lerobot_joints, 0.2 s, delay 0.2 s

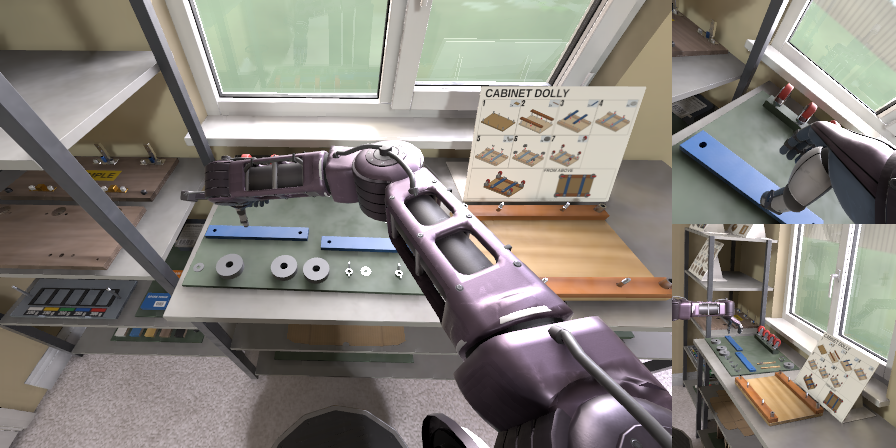R joints 86 5 -101 73 51 -73 97, 604 64 91, 3 9 -100, 96 -29 0, 49, tips 12 8 105, 17 70 105, 4 71 105, -10 71 102, -24 73 92. Torso joints 577. Base. Head -15 49. Camera 127 -21 555, 63 -17 -75, -26 -97 0
{"j1.pos": 86.2, "j2.pos": 5.0, "j3.pos": -101.1, "j4.pos": 72.6, "j5.pos": 51.2, "j6.pos": -72.9, "j7.pos": 97.0, "grip.pos": 61, "thumb_x.pos": 12.4, "thumb_y.pos": 8.5, "thumb_z.pos": 104.8, "index_x.pos": 17.4, "index_y.pos": 70.0, "index_z.pos": 105.3, "middle_x.pos": 3.8, "middle_y.pos": 71.0, "middle_z.pos": 105.1, "ring_x.pos": -10.4, "ring_y.pos": 71.3, "ring_z.pos": 102.0, "little_x.pos": -23.6, "little_y.pos": 72.7, "little_z.pos": 91.7, "t1.pos": 576.9, "forward.pos": 0.0, "left.pos": 0.0, "turn_left.pos": 0.0, "pan.pos": -15.0, "tilt.pos": 48.9}

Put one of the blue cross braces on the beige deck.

{"j1.pos": 82.4, "j2.pos": 4.0, "j3.pos": -102.3, "j4.pos": 69.8, "j5.pos": 48.2, "j6.pos": -70.4, "j7.pos": 97.8, "grip.pos": 62, "thumb_x.pos": 12.4, "thumb_y.pos": 8.4, "thumb_z.pos": 104.8, "index_x.pos": 17.3, "index_y.pos": 70.2, "index_z.pos": 105.3, "middle_x.pos": 3.8, "middle_y.pos": 71.1, "middle_z.pos": 105.0, "ring_x.pos": -10.4, "ring_y.pos": 71.5, "ring_z.pos": 102.0, "little_x.pos": -23.4, "little_y.pos": 72.0, "little_z.pos": 91.6, "t1.pos": 576.9, "forward.pos": 0.0, "left.pos": 0.1, "turn_left.pos": 0.0, "pan.pos": -14.9, "tilt.pos": 48.9}
